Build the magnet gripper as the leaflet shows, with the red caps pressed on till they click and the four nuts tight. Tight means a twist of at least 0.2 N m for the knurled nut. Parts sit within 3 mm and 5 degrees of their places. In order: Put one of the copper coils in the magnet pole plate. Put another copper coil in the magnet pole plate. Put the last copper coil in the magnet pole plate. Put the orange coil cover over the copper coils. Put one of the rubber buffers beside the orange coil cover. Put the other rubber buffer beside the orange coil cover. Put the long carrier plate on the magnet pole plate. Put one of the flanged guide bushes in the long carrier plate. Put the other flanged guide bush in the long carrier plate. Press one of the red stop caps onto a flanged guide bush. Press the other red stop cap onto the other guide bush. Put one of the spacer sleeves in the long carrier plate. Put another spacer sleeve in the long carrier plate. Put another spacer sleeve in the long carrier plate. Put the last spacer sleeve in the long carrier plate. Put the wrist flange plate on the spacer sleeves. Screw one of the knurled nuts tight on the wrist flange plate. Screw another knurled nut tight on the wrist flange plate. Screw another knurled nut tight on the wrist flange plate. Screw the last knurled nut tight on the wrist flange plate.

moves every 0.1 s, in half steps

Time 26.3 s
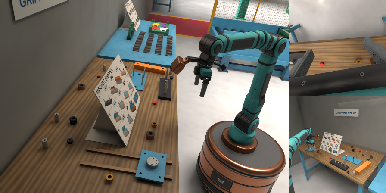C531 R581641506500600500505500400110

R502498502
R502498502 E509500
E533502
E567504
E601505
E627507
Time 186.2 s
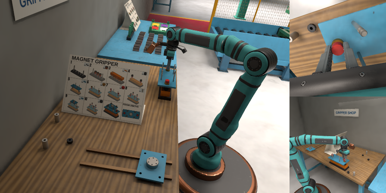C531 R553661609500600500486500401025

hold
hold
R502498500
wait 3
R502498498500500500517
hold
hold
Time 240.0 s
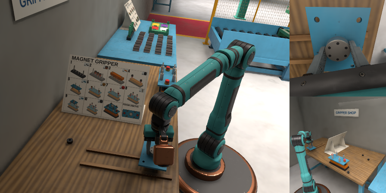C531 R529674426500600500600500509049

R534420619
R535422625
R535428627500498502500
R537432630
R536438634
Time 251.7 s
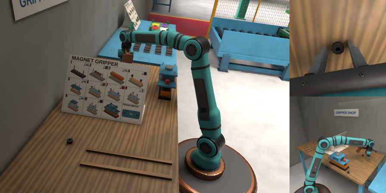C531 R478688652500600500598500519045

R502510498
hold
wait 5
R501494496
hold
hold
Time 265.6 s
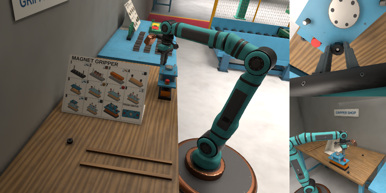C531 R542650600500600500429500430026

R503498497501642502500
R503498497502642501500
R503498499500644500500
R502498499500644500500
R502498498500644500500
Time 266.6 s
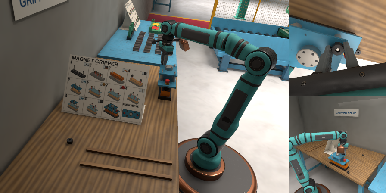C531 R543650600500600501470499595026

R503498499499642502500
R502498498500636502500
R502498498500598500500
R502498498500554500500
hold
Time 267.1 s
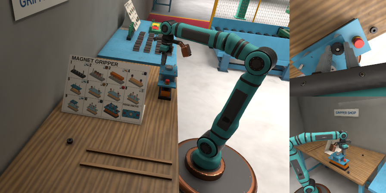C531 R543650600500600501541499591026

hold
hold
hold
R502498499500456500515
R502498499500410500510
R502498499500374500500
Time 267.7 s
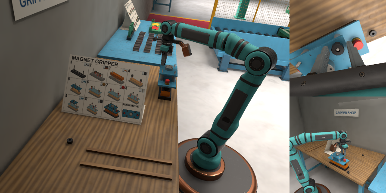C531 R542650600500600500524500597036

R502498500500362500500
R502498498500360500500
R502498498500360500500
R503498499500360500500
R503498499502360501500
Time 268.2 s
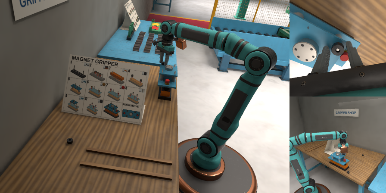C531 R542650600500600500432500573036

R503498500501360501500
R503498498501358502500
R502498499500358500500
R502498498502360500500
R502498498502360500500
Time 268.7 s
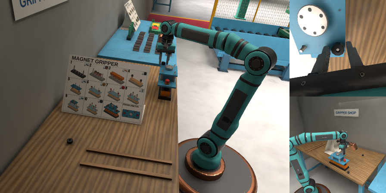C531 R542650600501600500402501481036

R502498498500360502500
R503498499499360502500
R503498499500360500500
R503498500500360500500
R502496499500360500500
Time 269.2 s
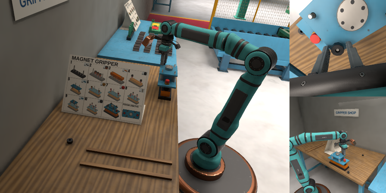C531 R543650600500600501463501407036

R502496499500360500500
R502498500500360500500
R502498498500358500500
R502498498498358500500
R503498499498358499500
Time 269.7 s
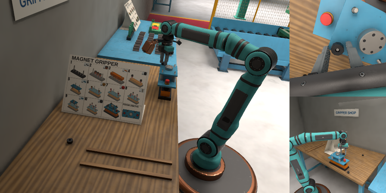C531 R542650600500600501559501419036

R503498500498360499500
R501498499500360500500
R502498499500368500500
R502498499500404500500
hold
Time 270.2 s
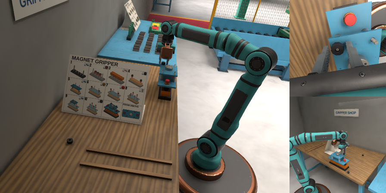C531 R543650600499600500600501500036

R502498500500482498500
hold
hold
hold
R502498498500544500464
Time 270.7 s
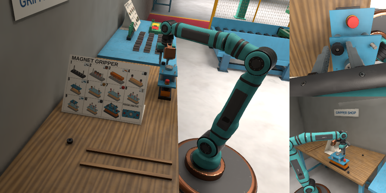C531 R543650600500600500600500508036

R502498498500590500500
R502498498500626502500
R502498498500638502500
R502498499501640502500
R502498499500642500500
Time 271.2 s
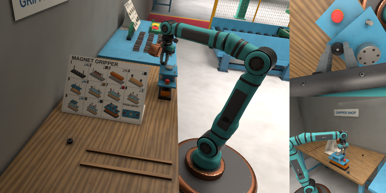C531 R543650600500600500577500436024

R502498499501640502500
R501498498502640501500
R503498499502640501500
R502498499502642501500
R502498498502642502500
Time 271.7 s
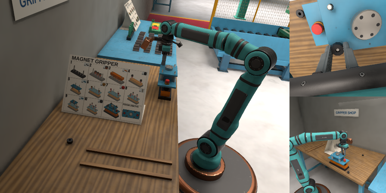C531 R543650600500600500487500401024

R502498498502640502500
R502498499501640502500
R502498499500640500500
R501498499500640500500
R501498498500640500500
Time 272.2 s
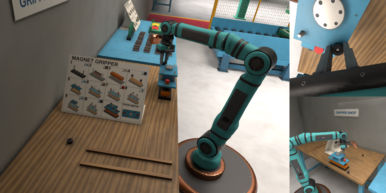C531 R543650600500600500409500458024

R503498499500640500500
R502498499500642500500
R502498498500642500500
R502498498500642500500
R502498499500640500500
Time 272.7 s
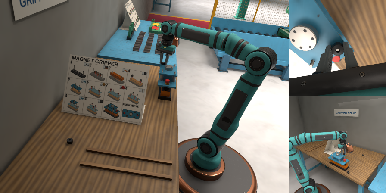C531 R543650600500600500416500554024

R502498499500640500500
R501498499500640500500
R501498498500640500500
R503498499500640500500
R502498498500634500500
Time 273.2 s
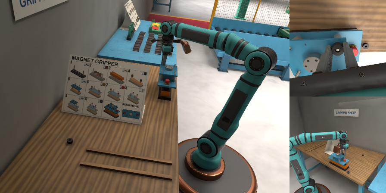C531 R542650600500600500500500600024

R502498498500596500500
R502498498500554500500
hold
hold
hold
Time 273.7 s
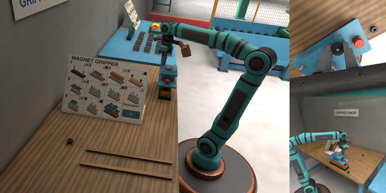C531 R542650600500600500542500591024

hold
R502498499500456500514
R502498499500412500512
R502498499500376500500
R504498499500364500500
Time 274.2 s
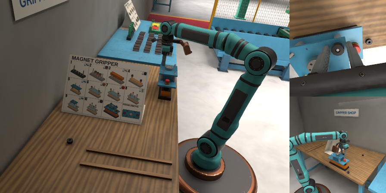C531 R542650600500600500496500600036

R504498498500362500500
R502498498500362500500
R503498499502362501500
R501498498502362501500
R501498499501362501500
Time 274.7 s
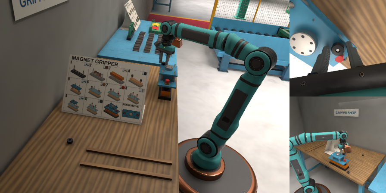C531 R543650600500600500415500552036

R502498499500362500500
R502498499500362500500
R502498500500362500500
R504496500500362502500
R502496498500362502500
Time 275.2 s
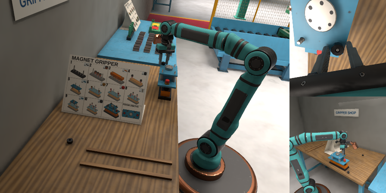C531 R542650600500600500410500457036

R503498499501362503500
R501498498502362501500
R503498500500362500500
R502498499500364500500
R502498499500364500500
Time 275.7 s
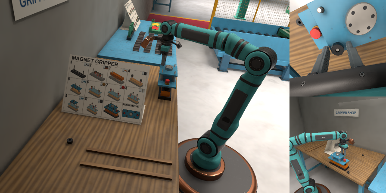C531 R542650600500600501485501401036

R502498500500362500500
R504498498500362500500
R502498498498362500500
R503498499498362499500
R503498499498362499500
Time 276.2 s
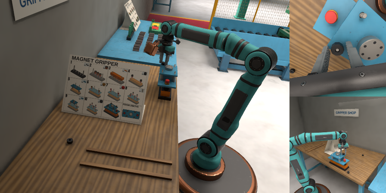C531 R543650600500600500574500433036

R503498500500362500500
R502498499500362500500
R502498499500362500500
R502498500500370498500
R502498500500406498500
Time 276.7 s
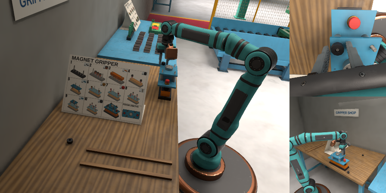C531 R543650600500600500597500523036

hold
hold
hold
hold
hold
R503498499502544501464
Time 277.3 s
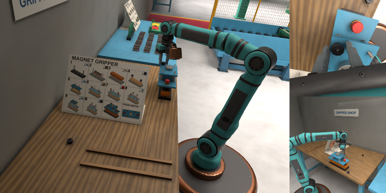C531 R543650600500600500593500536036

R503498499502588501500
R503498499500624500500
R502498498500634502500
R502498498500638502500
R502498498500638502500
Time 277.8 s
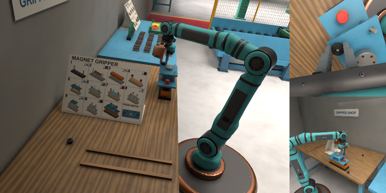C531 R543650600500600500588500453024

R501498497501638502500
R502498499501638502500
R501498499501638501500
R501498498502638501500
R503498499502638501500
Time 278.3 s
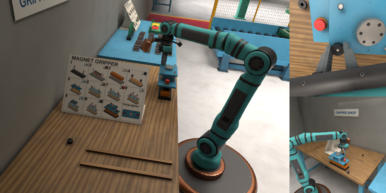C531 R543651600501600500510500400024

R502498498502638502500
R502498498502638502500
R502498500502638502500
R502498499502638499500
R502498499500638500500
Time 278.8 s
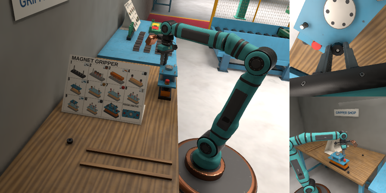C531 R543651600500600500422500437024

R501498499500638500500
R503498499502638501500
R503498499500638500500
R502498498500638500500
R502498500500638500500
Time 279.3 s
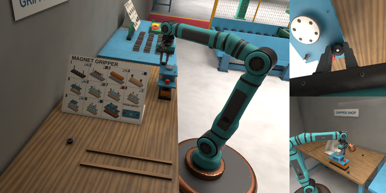C531 R543651600499600500405499530024

R502498500500638500500
R502498499500638500500
R502498499500638500500
R501498499500638500500
R503498499500638500500
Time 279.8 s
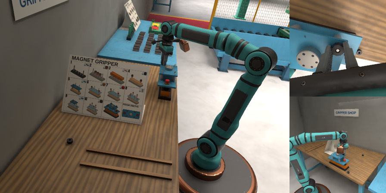C531 R542651600500600500472500596024

R503498499500638500500
R502498498500630500500
R502498498500594500500
hold
hold
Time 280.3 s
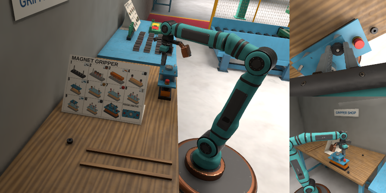C531 R542651600500600501541500591024

R504498498500504500500
hold
hold
R502498499500456500515
R502498499500412500512
R502498499500376500500
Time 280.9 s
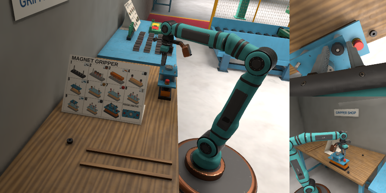C531 R543651600500600500524500597036

R501498498500366500500
R502496498500362500500
R502496498502362500500
R503498499503362499500
R503498499503362499500
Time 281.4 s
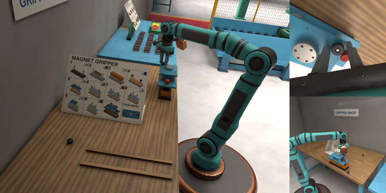C531 R543651600500600500433500575036

R501498499500362500500
R502498499500362500500
R502498499500362500500
R502498500500362502500
R502496498500362502500
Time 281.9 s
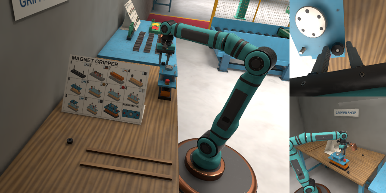C531 R542651600501600500401501485036

R502496498500362502500
R503498499500362500500
R503498499500362500500
R503498500500362500500
R502498499500362500500
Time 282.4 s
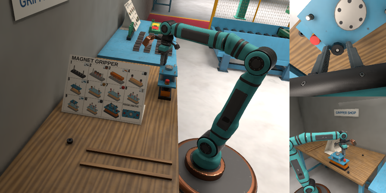C531 R542651600501600500458501409036

R502498499500362500500
R502498500500362500500
R504496500498362500500
R502496498498362500500
R503496499498362499500
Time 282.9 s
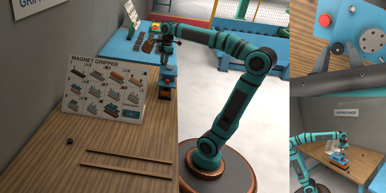C531 R543650600500600501552500415036

R501498498500370500500
R503498500500406500500
hold
R502498499
hold
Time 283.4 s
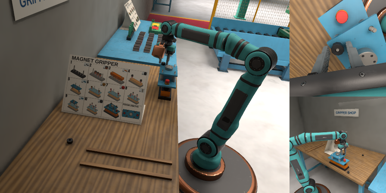C531 R543650600500600501592500460036

hold
R502498499500500500500
hold
hold
R504498498500542500464
R504498498500586500500
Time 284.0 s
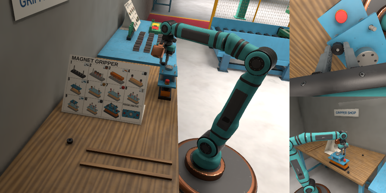C531 R543650600500600500587500451025

R502498499500622500500
R502498499500632500500
R501498499499634501500
R503498499501634503500
R503498499501634503500
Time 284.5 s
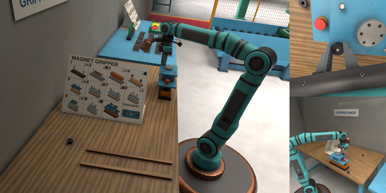C531 R543650600500600500513500401024

R502498498500634502500
R502498498500636500500
R502498498500636500500
R502498499500636500500
R502498499501634502500
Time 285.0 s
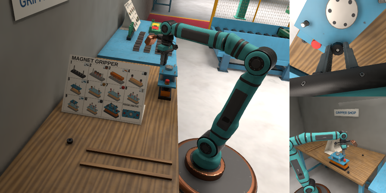C531 R543650600500600500426500433024

R501498499501634501500
R501498498502630501500
R501498498500610500500
R502498499500588500500
R502498498500570500500
